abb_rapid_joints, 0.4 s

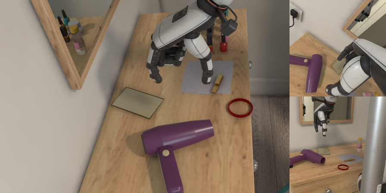R joints 2 -11 105 -15 57 -16, 576 1 1119, 0 0 -100, 100 -3 0, 66, tips 22 6 177, 22 123 178, 9 62 105, -14 57 94, -30 55 85. Torso joints 427. Camera 456 592 1664, 25 -67 -70, -97 -18 -17
MoveAbsJ [2.5,-11.2,105.4,-14.6,57.0,-16.2], vmax, fine, tool0;
g_MoveTo 65.6;
Set_thumb [21.7,5.5,176.5];
Set_index [21.9,123.2,178.2];
Set_middle [8.6,61.8,105.5];
Set_ring [-14.2,57.1,93.5];
Set_little [-30.1,55.3,84.7];
Set_torso [426.5];

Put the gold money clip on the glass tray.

MoveAbsJ [7.3,-14.1,110.7,-12.3,54.1,-17.4], vmax, fine, tool0;
g_MoveTo 40.7;
Set_thumb [21.7,22.3,172.1];
Set_index [22.4,103.4,161.0];
Set_middle [8.6,61.7,105.3];
Set_ring [-14.0,57.0,93.5];
Set_little [-29.7,55.3,84.5];
